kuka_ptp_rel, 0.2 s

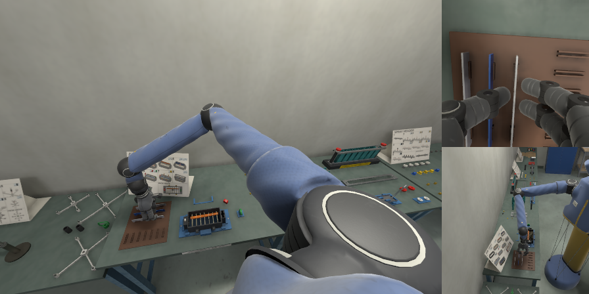R joints 86 24 -112 97 -67 -7 14, 723 -61 62, -1 -1 -100, -85 52 0, 12, tips 0 -18 177, 15 17 178, -15 16 178. Torso joints 898. Base. Camera 126 -61 873, 61 -52 -60, -65 -76 0

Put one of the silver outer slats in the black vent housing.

PTP_REL {A1 -0.20, A2 -0.21, A3 0.04, A4 -0.45, A5 0.17, A6 0.04, A7 -0.22}
GRIP(12.3)
